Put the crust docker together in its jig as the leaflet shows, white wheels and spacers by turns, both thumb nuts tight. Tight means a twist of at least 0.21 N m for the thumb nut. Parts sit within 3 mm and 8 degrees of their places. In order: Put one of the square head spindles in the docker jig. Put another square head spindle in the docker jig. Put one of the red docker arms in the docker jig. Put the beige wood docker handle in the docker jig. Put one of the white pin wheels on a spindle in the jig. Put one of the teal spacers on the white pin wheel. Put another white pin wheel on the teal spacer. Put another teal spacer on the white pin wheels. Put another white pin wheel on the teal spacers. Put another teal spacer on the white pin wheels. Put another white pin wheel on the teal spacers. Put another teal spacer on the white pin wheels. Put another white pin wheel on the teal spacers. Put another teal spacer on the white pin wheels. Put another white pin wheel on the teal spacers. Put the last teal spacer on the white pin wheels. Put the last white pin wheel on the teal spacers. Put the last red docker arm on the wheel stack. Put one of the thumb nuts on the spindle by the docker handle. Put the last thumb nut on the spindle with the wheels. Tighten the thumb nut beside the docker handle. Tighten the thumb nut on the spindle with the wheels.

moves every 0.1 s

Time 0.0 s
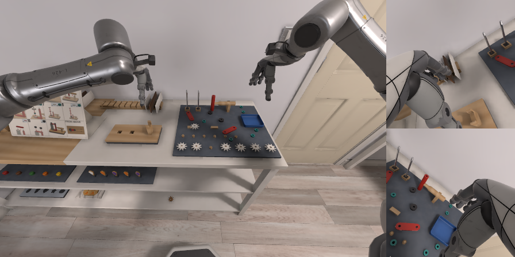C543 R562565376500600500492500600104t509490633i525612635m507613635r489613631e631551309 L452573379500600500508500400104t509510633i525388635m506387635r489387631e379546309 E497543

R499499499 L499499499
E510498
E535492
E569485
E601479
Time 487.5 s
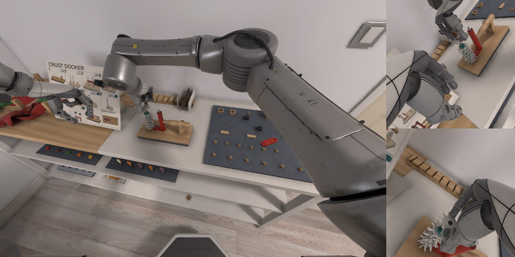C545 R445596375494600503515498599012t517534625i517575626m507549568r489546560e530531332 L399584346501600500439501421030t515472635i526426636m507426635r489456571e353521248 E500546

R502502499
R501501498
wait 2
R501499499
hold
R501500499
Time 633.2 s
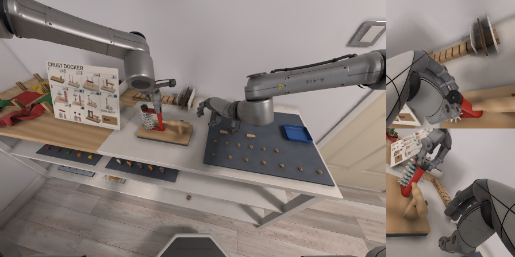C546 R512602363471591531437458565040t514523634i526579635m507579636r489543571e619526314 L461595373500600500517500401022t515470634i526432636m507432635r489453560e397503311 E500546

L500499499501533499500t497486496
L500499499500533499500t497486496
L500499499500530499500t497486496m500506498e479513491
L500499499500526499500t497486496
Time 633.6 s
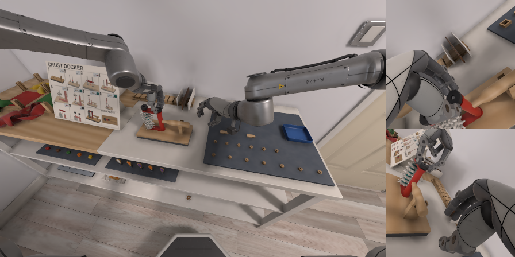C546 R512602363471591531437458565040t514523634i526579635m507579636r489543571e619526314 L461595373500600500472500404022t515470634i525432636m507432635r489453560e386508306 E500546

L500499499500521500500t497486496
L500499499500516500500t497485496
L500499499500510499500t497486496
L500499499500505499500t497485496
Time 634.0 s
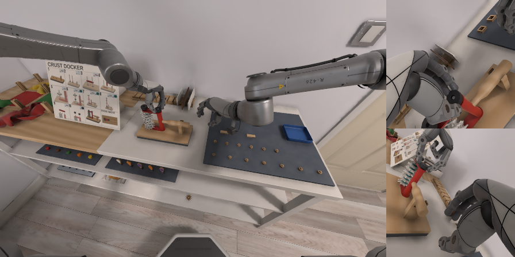C546 R512602363471591531437458565040t514523634i526579635m507579636r489543571e619526314 L461595373500600500450500413022t515470634i525432636m507432635r489453560e382512305 E500546

Lt497486496
Lt497486496
Lt497486496
Lt498478493i498512496m499509497
Lt499472490i498515495m499512495
Lt499472490
Lt499472490
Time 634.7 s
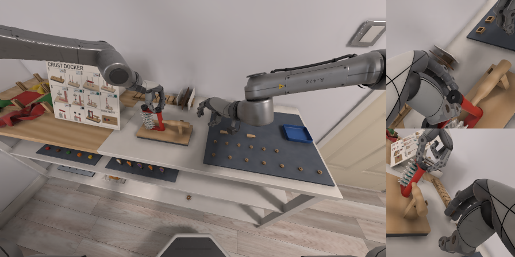C546 R512602363471591531437458565040t514523634i526579635m507579636r489543571e619526314 L461595373501600500449500414021t515469634i526432636m507432635r489453560e381513305 E500546

Lt499473490m500512495
Lt499473490
Lt499473490i497516494
Lt499473490e498508502
L501499498t499473490e492521503
Lt499473490e488532504
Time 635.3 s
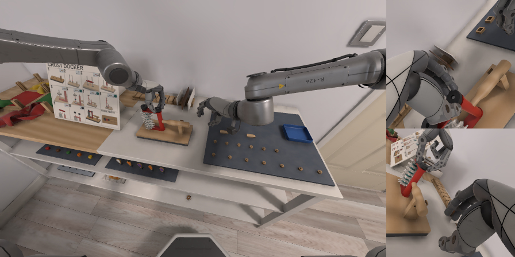C546 R512602363471591531437458565040t514523634i526579635m507579636r489543571e619526314 L461595373500600500449500414021t515469634i525432635m507432635r489453560e379516305 E500546

Lt499472490e487536504
Lt499472490e489537504
Lt499473490e491538504
Lt499473490e493539504
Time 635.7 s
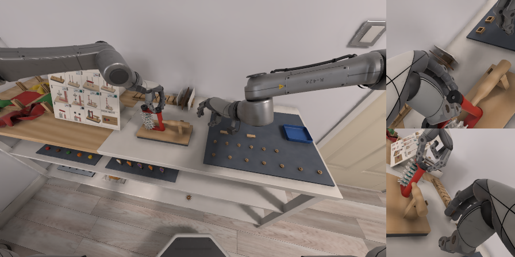C546 R512602363471591531437458565040t514523634i526579635m507579636r489543571e619526314 L461595373501600500449500414021t515469634i525432635m507432635r489453560e375531306 E500546

Lt499473490e495539504
Lt499473490e498541505
Lt499473490e500542505
Lt498473490e502543504
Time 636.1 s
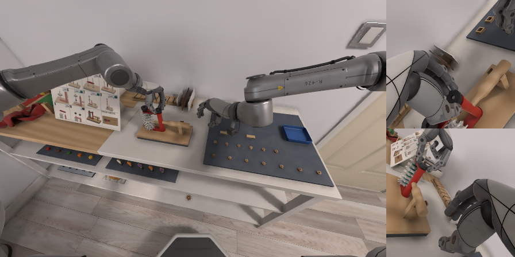C546 R512603363471591531437458565040t514523634i526579635m507579636r489543571e619527314 L461596373501600500449500414021t515469634i525432635m507432635r489453560e373548307 E500546

Lt498473490e506543505
Lt498473490e508545505
Lt498473490e512545505
Lt498473490e515546505
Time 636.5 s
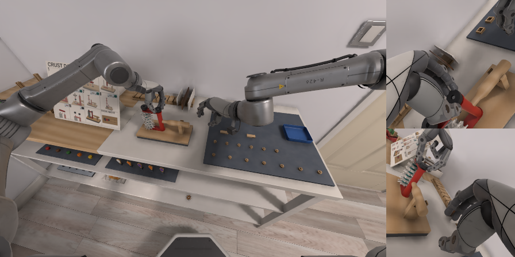C546 R512602363471591531437458565040t514523634i526579635m507579636r489543571e619526314 L460595373501600500449501414021t515469634i525432635m507432635r489453560e375566308 E500546

Lt498473490e519545505
L501499499500502501500t498473490e516533504
Lt498473491
L501499498500504501500t498473491
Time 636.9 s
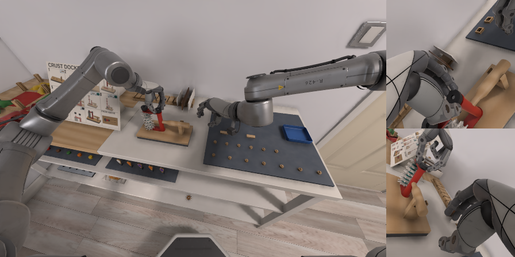C546 R512602363471591531437458565040t514523634i526579635m507579636r489543571e619526314 L460596373501600500448500415021t515469634i525432635m507432635r489453560e380579309 E500546

L501498498500505500500t498473490
L501499499500507500500t498473490i499515495
L501499499501508500500t498472490
L503498498501509500500t498473490e494484501
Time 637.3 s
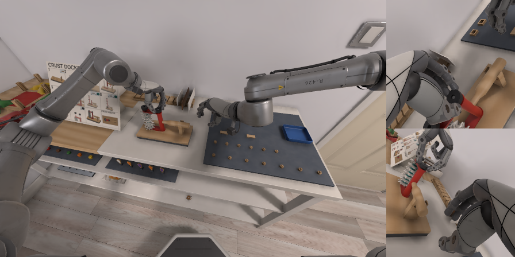C546 R512602363471591531437458565040t514523634i526579635m507579636r489543571e619526314 L461595373501600501440501420021t515469634i526432635m507433635r489453560e380579309 E500546

L503498498500509500500t498473490e485458499
L506498497500509501500t498472490e482433498
Re498500502 L504499497500506500500t498472490m500510496e486420495
L500500497t498471490m500508497e492426493
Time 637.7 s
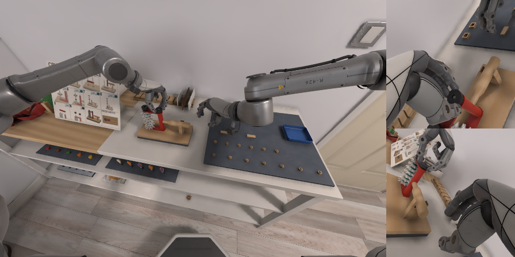C546 R513602363471591531437458565040t514523634i526579635m507579636r489543571e619526314 L461595373499600501433500426020t515470634i526432635m507435634r489453560e374553307 E500546

L498500497t498471490e499443494
L498500498500500499500t498471490e501466496
Lt498472490i497515495
Lt498472490
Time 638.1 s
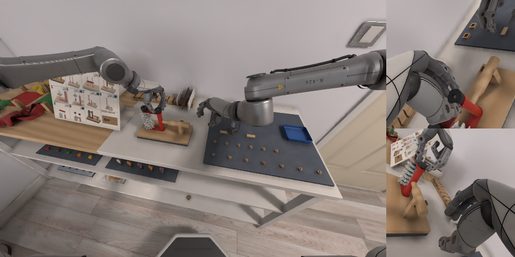C546 R512602363471591531437458565040t514523634i526579635m507579636r489543571e619526314 L460595373500600501433501426020t515469634i526432635m507435635r489453560e373537305 E500546

Lt498472490
Lt498472490i497516494
Lt498475491i497514495m500507497
Lt499488497i499507498m500503499
Lt500501500i501500500m499500500
Li500499500m500499500
Li500499500
Lt500500499m501499500
Lt500501500i500498500m500498500
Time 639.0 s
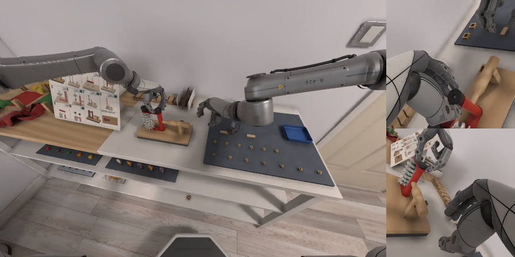C546 R512602363471591531437458565040t514523634i526579635m507579636r489543571e619526314 L460595372500600501433501426024t515472634i526430636m507433635r489453560e373537305 E500546

Lt499505500i500494500m500492500r500501502
Lt499508500i499491500m500486500r500502505
Lt499506500i499493500m500487500r500501506
Lt500502500m500494501r500501506
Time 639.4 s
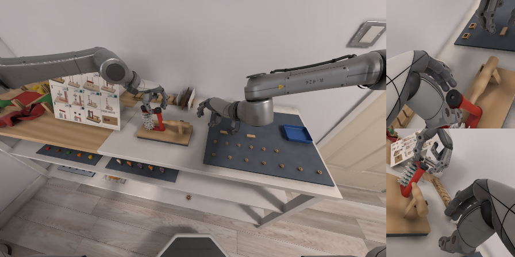C546 R512602363471591531437458565040t514523634i526579635m507579636r489543571e619526314 L460595372500600501433501426042t514479634i525421636m507420635r489455565e372537305 E500546

Lm500500501r500501505
Lr500502504
L501498500500497500500t500499500i500501500r500501503
L501497501499492500500
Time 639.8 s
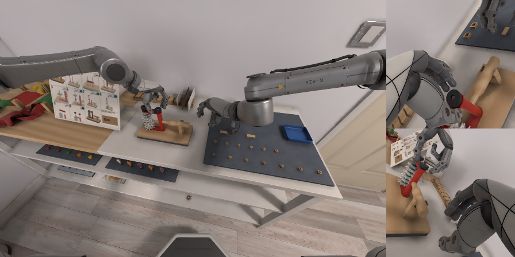C546 R512602363471591531437458565040t514523634i526579635m507579636r489543571e619526314 L461595373500600501435501424040t514478634i525421636m507421636r489456570e373537305 E500546

L501497500499482500500r500500501
L500497499500472500500
L501497498500463500500
L501497498500456500500
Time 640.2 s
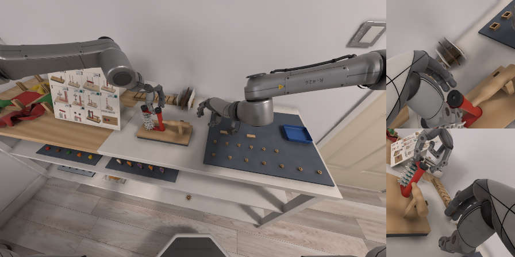C545 R512602363471591531437458565040t514523634i526579635m507579636r489543571e619526314 L461594373501600499473500404040t514477634i525422636m507421636r489457571e376531307 E500546

L501497499501451501500
L501498500501450502500
L502499500500450502500
L501499499500449501500
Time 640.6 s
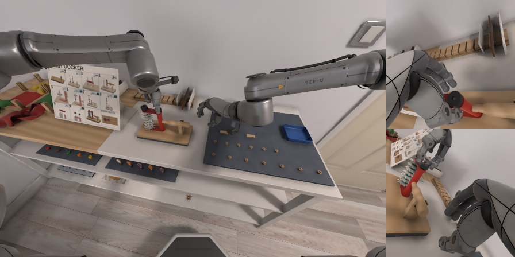C546 R512602363471591531437458565040t514523634i526579635m507579636r489543571e618526314 L461594373502600500543499410040t514477634i525422636m507421636r489457571e389527317 E500546

L501499499500449501500e546498527
L501499498499450502500e548494523
L501499498499450502500e551481517
L500499498499449502500e552472511
